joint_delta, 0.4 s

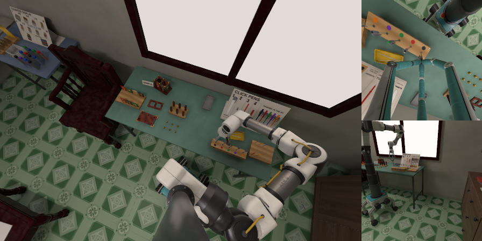R joints 90 19 -122 98 -94 59 153, 416 1 938, 0 0 -100, -29 96 0, 1, tips 0 -8 199, 6 3 199, -6 3 199. Torso joints 541. Base. Head 39 69. Camera 19 30 2040, 28 23 -93, 63 -78 0

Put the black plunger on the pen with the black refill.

R471494491474480483496499t500509497i489492495m510493496 B500500500
